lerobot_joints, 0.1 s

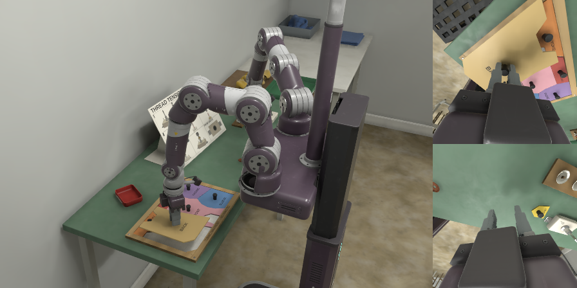R joints 50 57 0 99 2 25 -81, 340 -514 91, 0 1 -100, 50 -87 -1, 42. L joints 12 13 60 98 1 10 33, 335 245 89, 0 0 -100, 71 -70 0, 17. Torso joints 800. Base. Camera -264 1251 1122, 35 -78 -53, -91 -41 1
{"right_j1.pos": 49.6, "right_j2.pos": 57.2, "right_j3.pos": -0.5, "right_j4.pos": 98.8, "right_j5.pos": 1.5, "right_j6.pos": 24.9, "right_j7.pos": -81.0, "right_grip.pos": 45, "left_j1.pos": 11.8, "left_j2.pos": 12.7, "left_j3.pos": 59.5, "left_j4.pos": 97.7, "left_j5.pos": 0.7, "left_j6.pos": 9.7, "left_j7.pos": 33.1, "left_grip.pos": 18, "t1.pos": 800.3, "forward.pos": 0.0, "left.pos": 0.0, "turn_left.pos": 0.0}

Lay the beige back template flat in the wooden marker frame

{"right_j1.pos": 55.0, "right_j2.pos": 65.1, "right_j3.pos": -3.7, "right_j4.pos": 85.3, "right_j5.pos": 0.5, "right_j6.pos": 33.5, "right_j7.pos": -95.4, "right_grip.pos": 45, "left_j1.pos": 10.2, "left_j2.pos": 12.9, "left_j3.pos": 59.9, "left_j4.pos": 97.9, "left_j5.pos": 1.2, "left_j6.pos": 9.1, "left_j7.pos": 34.1, "left_grip.pos": 1, "t1.pos": 800.3, "forward.pos": 0.0, "left.pos": 0.2, "turn_left.pos": 0.0}
